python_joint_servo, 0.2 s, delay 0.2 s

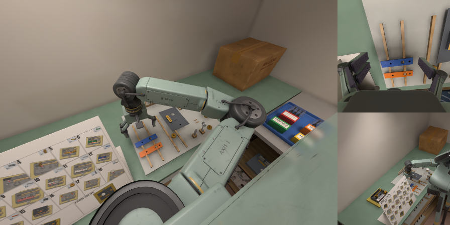R joints 80 93 -77 132 -79 97 -120, 568 -87 69, 1 0 -100, -13 -99 0, 116. Torso joints 615. Base. Head -30 48. Camera 224 -39 542, 58 -34 -74, -50 -87 0
arm.servo_j([1.400, 1.626, -1.345, 2.295, -1.386, 1.697, -2.093])
arm.gripper.move(0.116)
torso.move(0.615)
base.move(0.000, 0.000, 0.000)
head.move(-0.524, 0.836)

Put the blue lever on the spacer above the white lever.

arm.servo_j([1.492, 1.572, -1.392, 2.414, -1.442, 1.687, -2.227])
arm.gripper.move(0.120)
